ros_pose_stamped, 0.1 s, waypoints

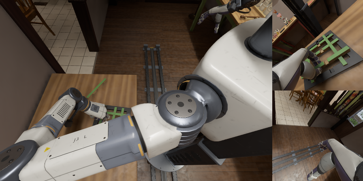R 338 -465 279, 0 0 -100, 100 0 0, 96, tips 15 -12 123, 21 106 124, 4 106 125, -13 107 122, -28 104 102. L 347 353 43, 3 6 -100, 72 69 6, 8, tips 15 -37 123, 23 -60 125, 6 -60 124, -10 -43 56, -22 -41 51. Base. Camera 64 362 733, 38 -35 -86, -64 -76 3
right_pose: {position: {x: 0.3375, y: -0.4649, z: 0.2788}, orientation: {x: 0.707, y: 0.707, z: 0.000, w: 0.000}}
right_gripper: {position: 0.0960}
right_thumb: {thumb_x: 0.0150, thumb_y: -0.0120, thumb_z: 0.1231}
right_index: {index_x: 0.0211, index_y: 0.1056, index_z: 0.1242}
right_middle: {middle_x: 0.0040, middle_y: 0.1062, middle_z: 0.1253}
right_ring: {ring_x: -0.0125, ring_y: 0.1067, ring_z: 0.1216}
right_little: {little_x: -0.0281, little_y: 0.1044, little_z: 0.1022}
left_pose: {position: {x: 0.3471, y: 0.3530, z: 0.0431}, orientation: {x: 0.392, y: 0.920, z: 0.032, w: 0.004}}
left_gripper: {position: 0.0077}
left_thumb: {thumb_x: 0.0153, thumb_y: -0.0373, thumb_z: 0.1228}
left_index: {index_x: 0.0235, index_y: -0.0600, index_z: 0.1248}
left_middle: {middle_x: 0.0058, middle_y: -0.0600, middle_z: 0.1241}
left_ring: {ring_x: -0.0105, ring_y: -0.0426, ring_z: 0.0559}
left_little: {little_x: -0.0220, little_y: -0.0413, little_z: 0.0510}
base: {forward: 0.0000, left: 0.0000, turn_left: 0.000}

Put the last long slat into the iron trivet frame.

right_pose: {position: {x: 0.3375, y: -0.4649, z: 0.2789}, orientation: {x: 0.707, y: 0.707, z: 0.000, w: 0.000}}
left_pose: {position: {x: 0.3457, y: 0.3542, z: 0.0411}, orientation: {x: 0.391, y: 0.920, z: 0.031, w: 0.009}}
left_gripper: {position: 0.0000}
left_thumb: {thumb_x: 0.0176, thumb_y: -0.0593, thumb_z: 0.1129}
left_index: {index_x: 0.0217, index_y: -0.0488, index_z: 0.1207}
left_middle: {middle_x: 0.0051, middle_y: -0.0490, middle_z: 0.1191}
left_ring: {ring_x: -0.0107, ring_y: -0.0428, ring_z: 0.0556}
left_little: {little_x: -0.0214, little_y: -0.0408, little_z: 0.0513}
base: {forward: -0.0004, left: 0.0004, turn_left: 0.000}
